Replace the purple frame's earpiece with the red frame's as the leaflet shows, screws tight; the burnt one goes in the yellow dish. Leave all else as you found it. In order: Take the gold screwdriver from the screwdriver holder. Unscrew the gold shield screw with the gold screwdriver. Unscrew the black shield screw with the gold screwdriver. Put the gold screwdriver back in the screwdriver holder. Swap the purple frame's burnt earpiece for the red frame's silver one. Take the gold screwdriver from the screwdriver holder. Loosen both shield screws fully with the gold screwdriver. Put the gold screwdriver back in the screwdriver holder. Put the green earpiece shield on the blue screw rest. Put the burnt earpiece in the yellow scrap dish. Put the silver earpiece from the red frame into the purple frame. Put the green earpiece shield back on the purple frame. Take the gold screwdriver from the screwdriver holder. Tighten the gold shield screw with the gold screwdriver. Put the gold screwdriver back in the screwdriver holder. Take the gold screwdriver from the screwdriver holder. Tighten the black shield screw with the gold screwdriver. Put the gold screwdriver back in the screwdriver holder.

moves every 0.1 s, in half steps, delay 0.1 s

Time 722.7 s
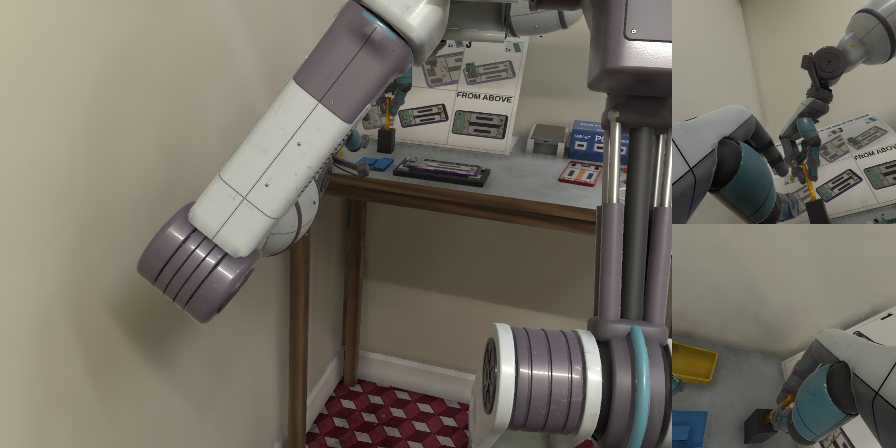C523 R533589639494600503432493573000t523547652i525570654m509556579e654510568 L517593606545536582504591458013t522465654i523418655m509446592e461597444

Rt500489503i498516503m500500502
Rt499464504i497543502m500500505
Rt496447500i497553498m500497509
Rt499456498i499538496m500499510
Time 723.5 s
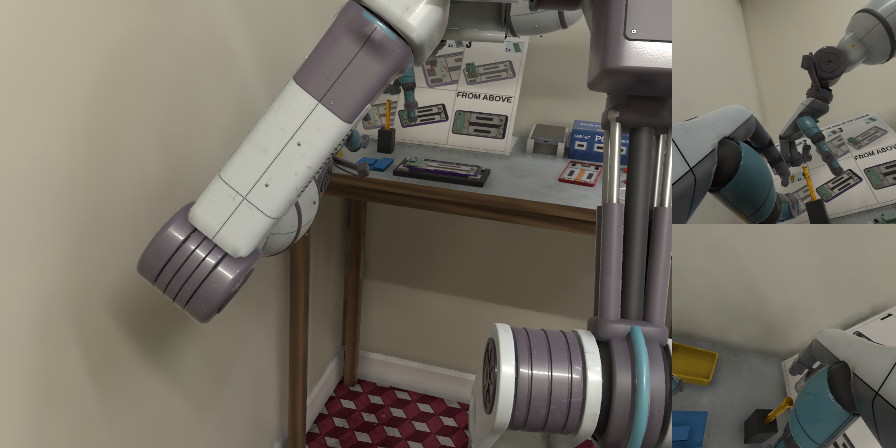C523 R533589639494600503432493573081t521490653i521628653m509554593e654510568 L517593606545536582504591458013t522465654i523418655m509446592e461597444

R500480500 L494502491
R498462499 L487504481
R498452499 L483504476
R500458497 L482506473
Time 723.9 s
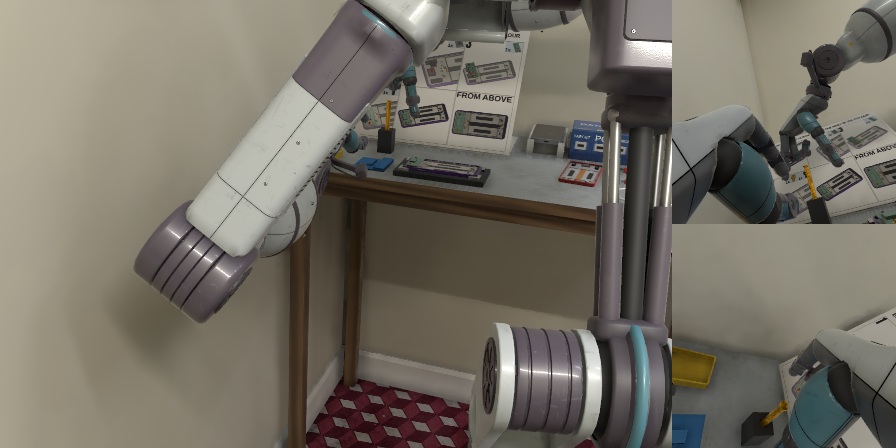C523 R533585639494600504432493573085t521486652i521628653m509555593e655508568 L516594605545536582504591458013t522465654i523418655m509446592e460596442

R498464499500498500500 L479506473
R498474499t500506502i500498501 L478510472
R504486491498496499500t500510501i500495501e507482500 L477508470
R509494477498496499500t500512501i500492501 L476508468
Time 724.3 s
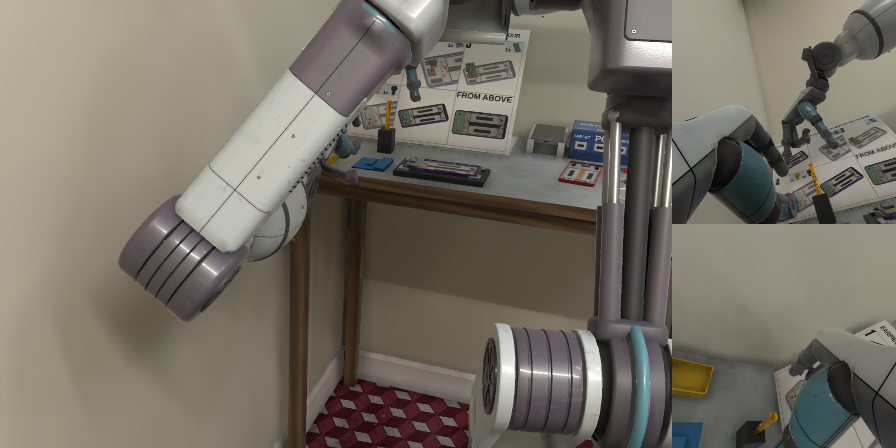C523 R532577639494600504431493572084t521487652i521627654m509555593e655504568 L511595598545536582504591458013t522465654i523418655m509446592e457592436

R516494460500494500500t500512500i500490500 L476506468
R521492446501490498500t500511500i500490500 L479506471
R521498442500488497500t500511500i500490500 L481508472
R519504445497488498500t500509499i500490500 L481508475
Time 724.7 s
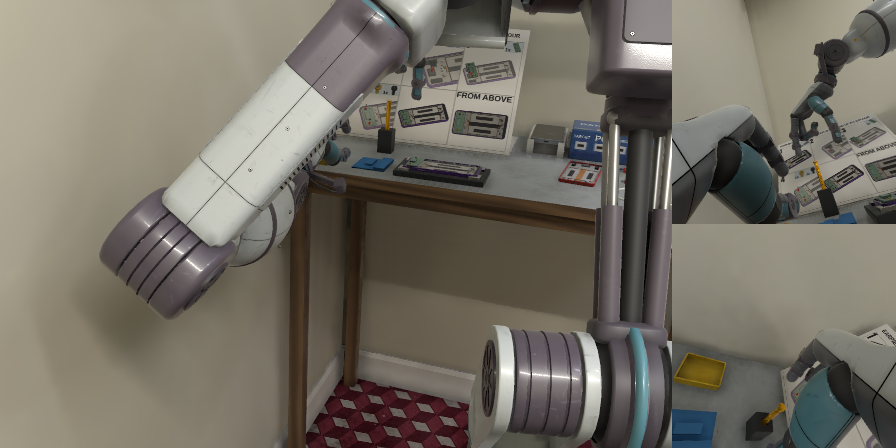C523 R535576631494600504428493569061t522503653i522615655m509555593e662501567 L506597592545536582504591458013t522465654i523418655m509446592e455588429

R516512453497488498500t501510494i500490495 L483506479
R514522459498488499500t502511486i501490489 L487506481
R513532460498486499500t502510483i502490485 L494504488
R514540463497486498500t501507486i502491486 L498502496
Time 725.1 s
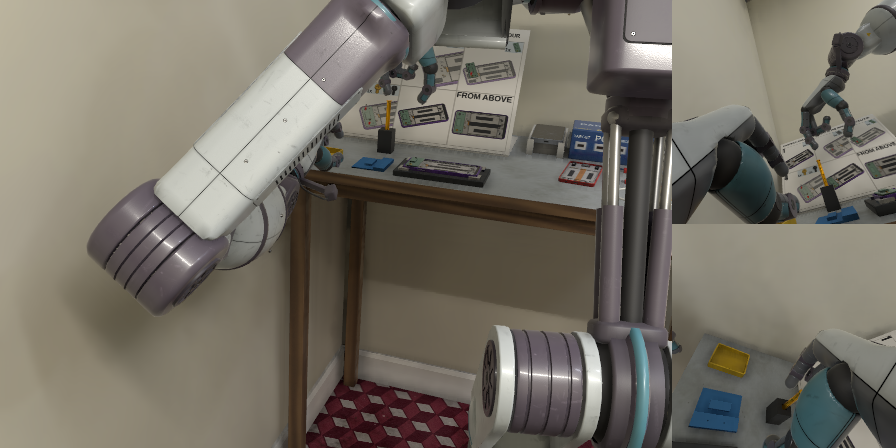C523 R539578620495600503422495562040t523517647i522600649m509555593e668501566 L503598587545536582504591458013t522465654i523418655m509446592e453584425

R511546464497484498500t500507493i502491492
R508550467500484497500t500508497i502491496
R506548470500486497500t500510499i501491499
R505544472497486498500i501495500
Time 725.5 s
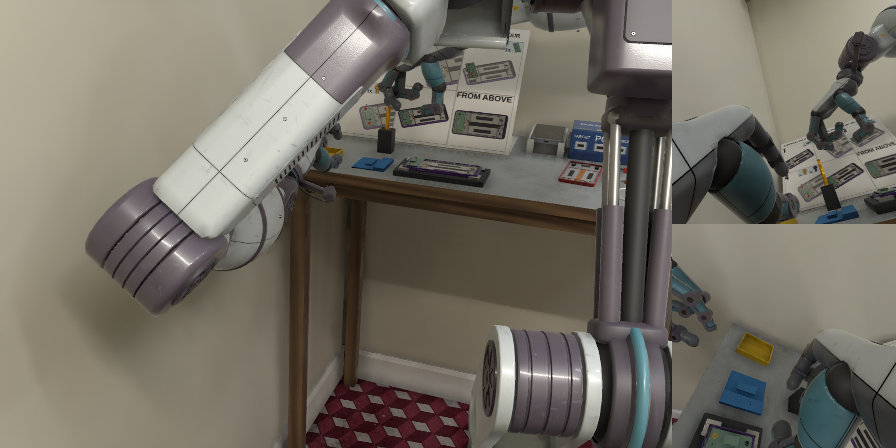C523 R542588612497600502415497553024t524527634i525588636m509555593e672506565 L502598586545536582504591458013t522465654i523418655m509446592e453584424

R506542477497486498500i500495500
R507538483498486499500t500505500i500495500e501512498
R508538486498486499500t500497499i500497499m500500499
R505536486500488497500t501503498i501492497m500500497
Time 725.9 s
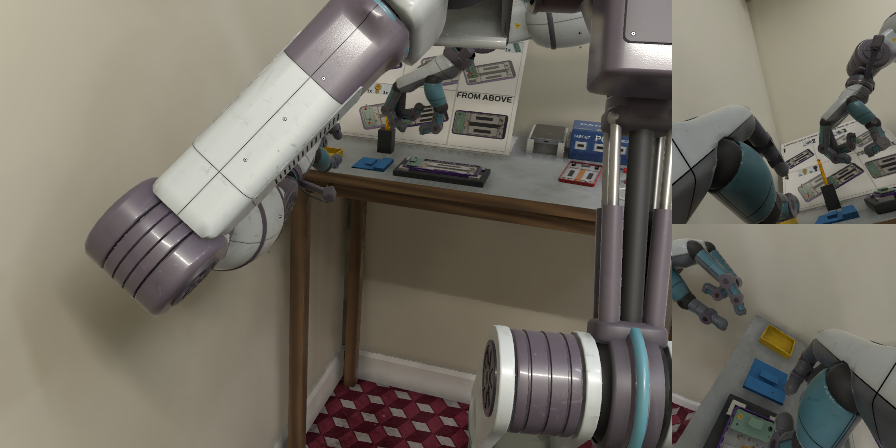C523 R543597607498600500410499544012t524535633i526580635m509555593e672510564 L502598586545536582504591458013t522465654i523418655m509446592e453584424

R505536486500488497500t500499500i500499500m499500500
R501528491500490500500t500502501m500500501
R501518496500494500500t500499501i500501501
Rt501506498i501494498m500500498
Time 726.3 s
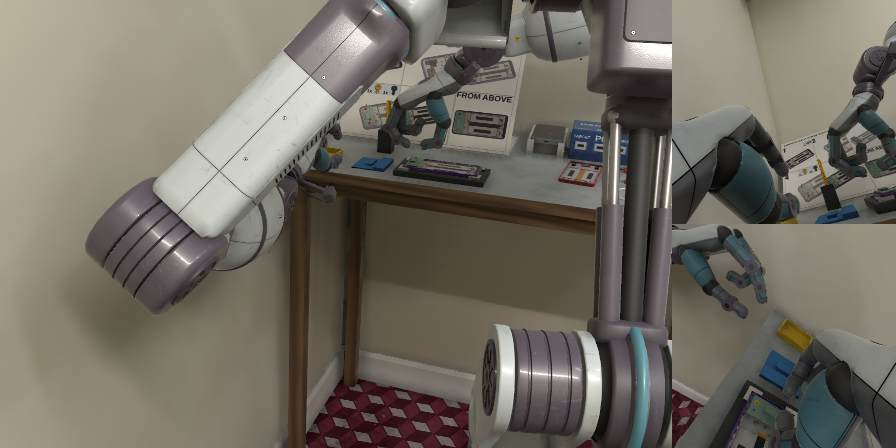C523 R544604604500600500406500535010t524536633i526577635m508554592e672513564 L502598586545536582504591458013t522465654i523418655m509446592e453583424

Rt500501500i500501500m499500500
Rt500501501m500500501
R500502500
R500506500
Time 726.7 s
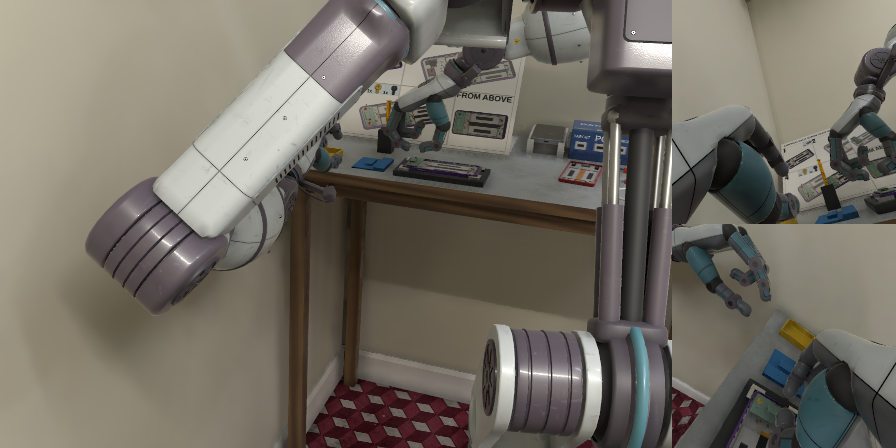C523 R544605604500600500406500534007t525538633i527577634m508554592e672514564 L502598586545536582504591458013t522465654i523418655m509446592e453583424

R501510498
R500512500
R498512499
R498510499
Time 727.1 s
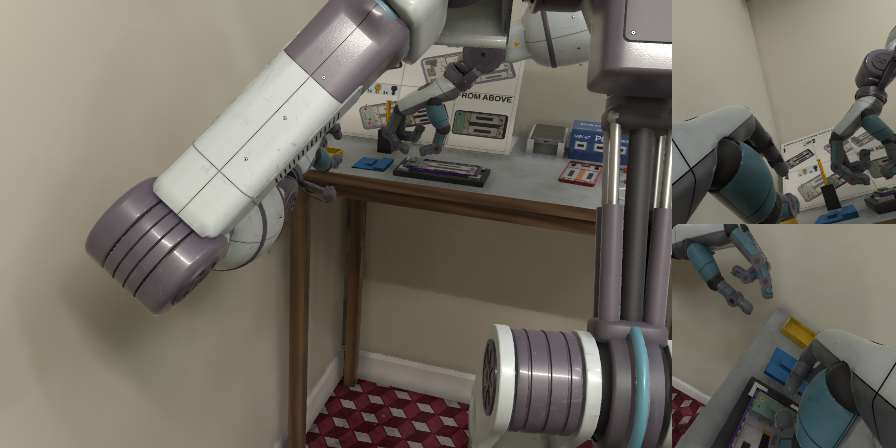C523 R544607604500600500406500535008t525538634i526578635m509555593e671515564 L502598586545536582504591458013t522465654i523418655m509446592e453583424

R500508500
R500504500
hold
hold
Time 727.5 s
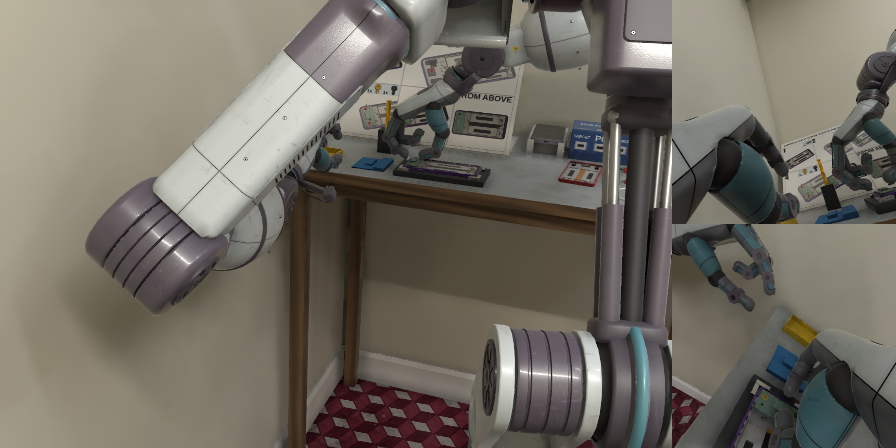C523 R544609604500600500406500535008t525538634i526578635m509555593e671516564 L502598586545536582504591458013t522465654i523418655m509446592e453583424

R499500502t500501499
Rt500503499i500498500m500500498
R499502502t500502500i500499501m499500500
Ri500499500
R500504500t500502499i500498499m500500498
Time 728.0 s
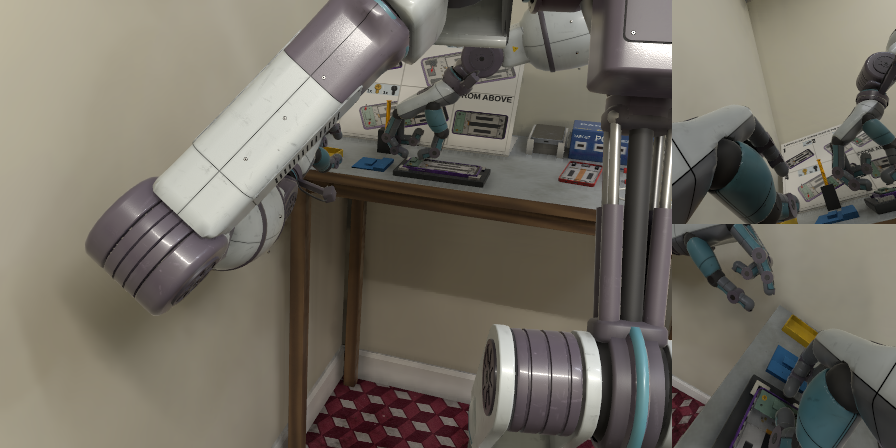C523 R543609604500600500406500535006t525540633i526577635m509555592e671516564 L502598586545536582504591458013t522465654i523418655m509446592e453583424

R500504500t500499500i500499500m501500500
R500504500t500501499i500498499m501500499
Rt500500501i500500501m500500502
hold
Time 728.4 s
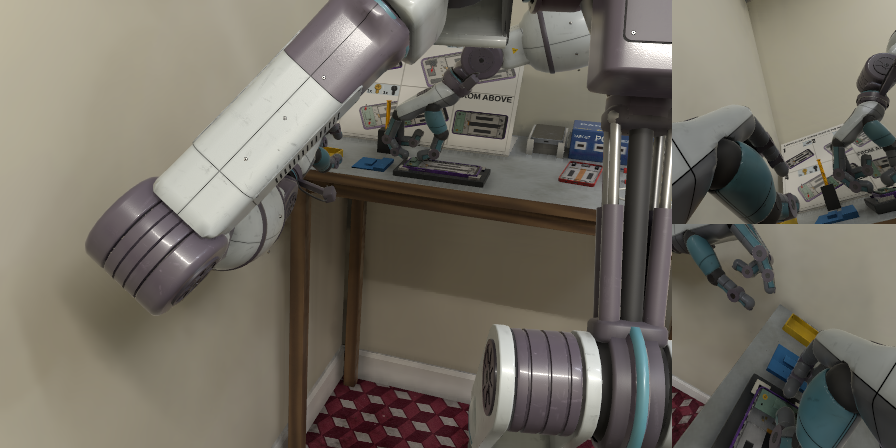C523 R543609604500600500406500535004t525540633i527576635m509554592e671517564 L502598586545536582504591458013t522465654i523418655m509446592e453583424

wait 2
R503500500
R504500498
R503502500
hold
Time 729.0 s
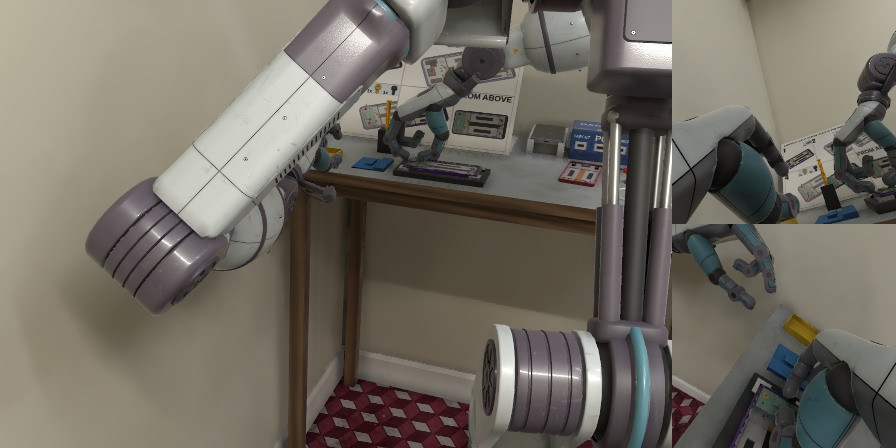C523 R544609604500600500406500535004t525541634i526576636m509554593e671517564 L502598586545536582504591458013t522465654i523418655m509446592e453583424

R500502500
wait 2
R500502500
Rt499502500i500498500
Rt499505500i500495500
Ri501495500
Rt500504500i500500499
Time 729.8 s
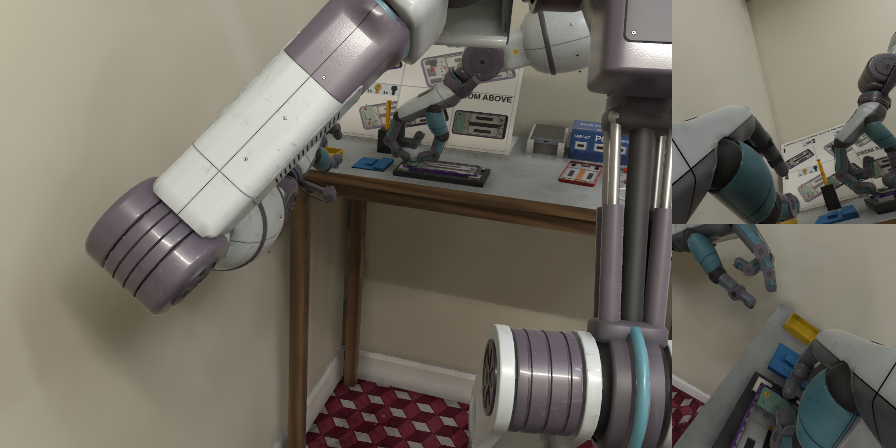C523 R544610604500600500406500535002t524543633i527575636m509554593e671517564 L502598586545536582504591458013t522465654i523418655m509446592e453583424

Rt500501499i500498499m500500499
Rt501502498i501496498m500500497
Rt501502498i501495498m500499496
Rm500500496
Rm500500496
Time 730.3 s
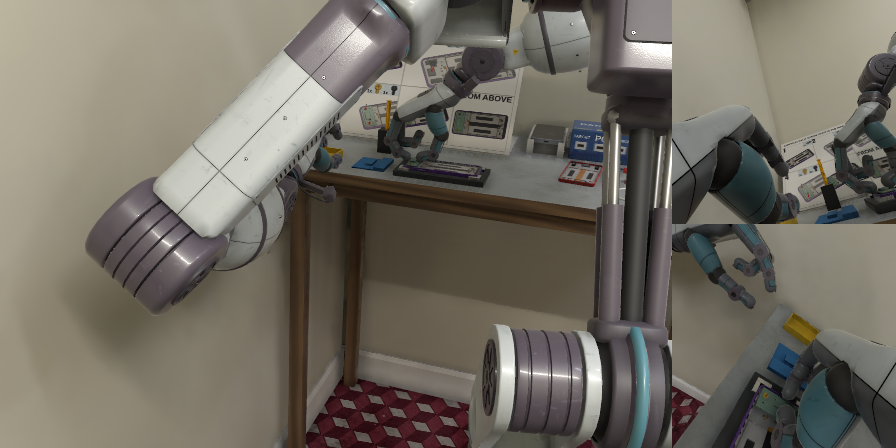C523 R544610604500600500406500535000t524543633i527573635m509554591e671517564 L502598586545536582504591458013t522465654i523418655m509446592e453583424

Ri500497499m500500496
Rm500500496
hold
Rm500501497
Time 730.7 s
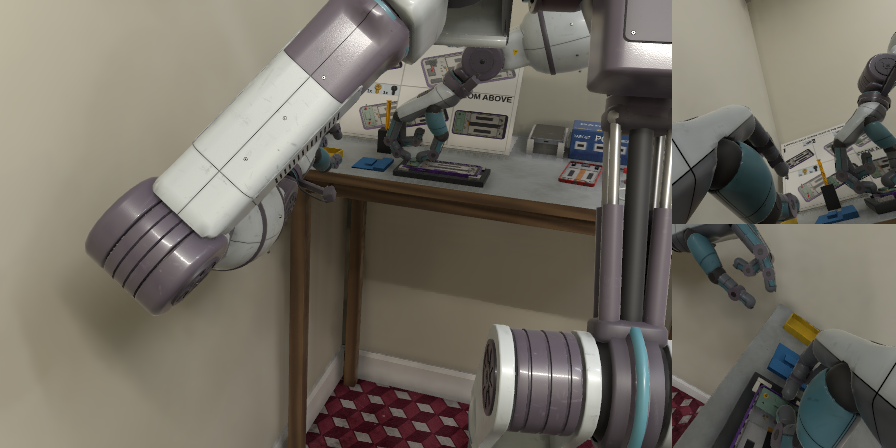C523 R544610604500600500406500535000t524543633i527573635m509554585e671517564 L502598586545536582504591458013t522465654i523418655m509446592e453583424

hold
R500500500
hold
R500498500
hold
R499498502
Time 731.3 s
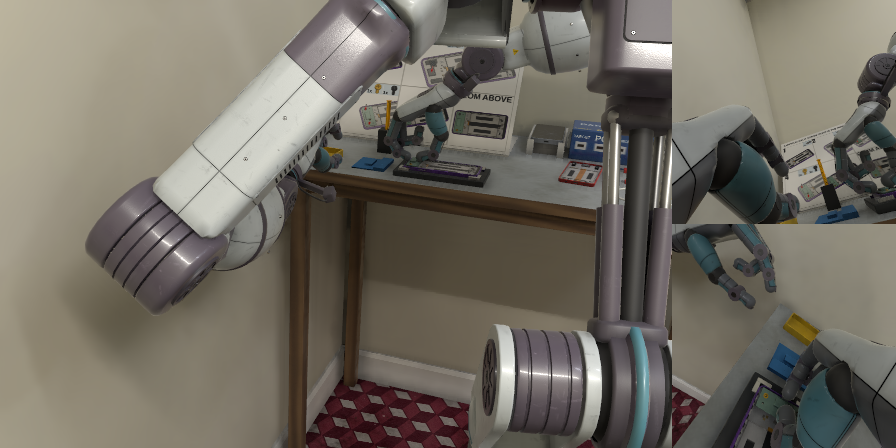C523 R544610604500600500406500535000t524543633i527572635m509555583e671517564 L502598586545536582504591458013t522465654i523418655m509446592e453583424

R497496500t500504499i500497499m500500499
Rm500500498
Ri501497499m500500497
Rt500504498
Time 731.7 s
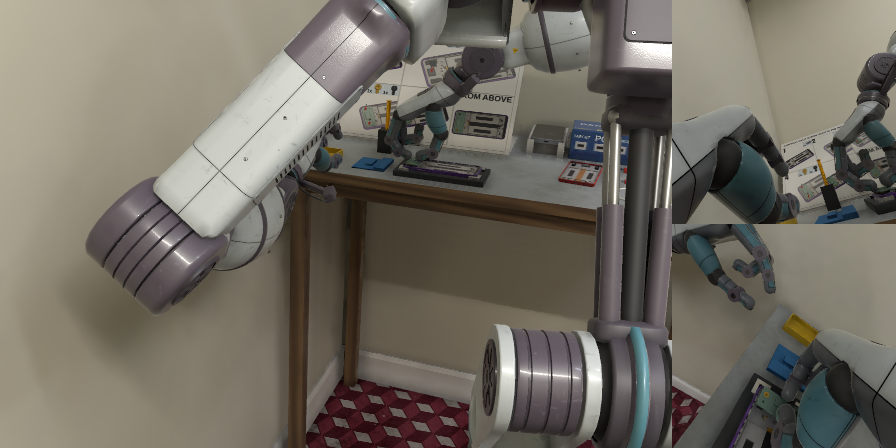C523 R544609604500600500406500535000t524544633i527571635m509555581e671517564 L502598586545536582504591458013t522465654i523418655m509446592e453583424

hold
hold
Rm500501499
hold
